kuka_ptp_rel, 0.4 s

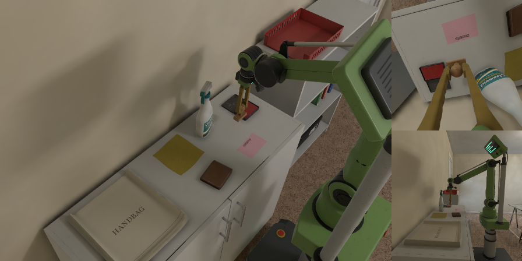R joints 2 1 116 1 89 -3, 577 -19 132, 0 1 -100, 0 100 1, 27. Torso joints 168. Camera -21 1006 1258, 43 -52 -74, -75 -66 4

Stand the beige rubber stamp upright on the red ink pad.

PTP_REL {A1 7.67, A2 4.44, A3 0.35, A4 -0.21, A5 0.17, A6 -7.18}
GRIP(18.0)
